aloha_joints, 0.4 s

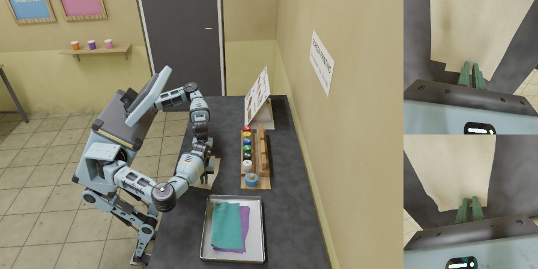R joints 116 31 -82 104 85 -96 -18, 499 -118 26, -1 -1 -100, 100 1 -1, 10. L joints 135 26 -105 107 -83 78 -10, 474 85 26, 0 0 -100, -100 -1 0, 8. Torso joints 309. Base. Camera 718 -1202 1112, -15 80 -58, 99 13 -9
[2.349, 0.462, -1.829, 1.874, -1.452, 1.360, -0.182, 0.08, 2.023, 0.544, -1.431, 1.815, 1.484, -1.676, -0.323, 0.09, 0.309, 0.000, 0.000, 0.000]

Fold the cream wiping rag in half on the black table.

[2.343, 0.461, -1.833, 1.874, -1.460, 1.355, -0.181, 0.08, 2.018, 0.544, -1.433, 1.815, 1.478, -1.671, -0.322, 0.09, 0.309, 0.000, 0.000, 0.000]
